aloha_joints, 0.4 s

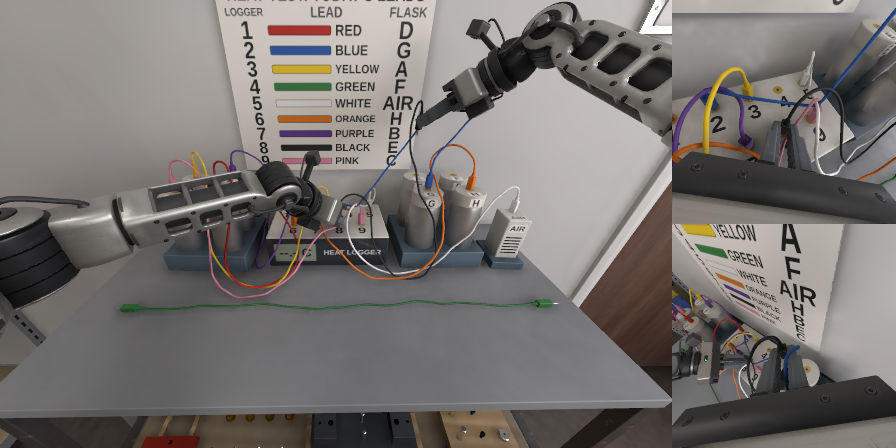R joints 106 36 -83 51 -65 65 -30, 673 -210 1104, 57 56 -61, 70 -71 0, 11. L joints 87 20 -89 78 -116 44 32, 631 -27 902, 61 -47 -64, -60 -80 0, 11. Torso joints 298. Base. Head -3 31. Camera 130 -4 1194, 85 -4 -52, -4 -100 0
[1.521, 0.348, -1.547, 1.370, -2.029, 0.769, 0.552, 0.10, 1.856, 0.622, -1.441, 0.882, -1.137, 1.132, -0.516, 0.10, 0.298, 0.000, 0.000, 0.000, -0.045, 0.550]

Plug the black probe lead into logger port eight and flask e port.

[1.522, 0.347, -1.549, 1.366, -2.030, 0.773, 0.551, 0.00, 1.801, 0.590, -1.479, 0.804, -1.188, 1.078, -0.505, 0.00, 0.298, 0.000, 0.000, 0.000, -0.042, 0.551]
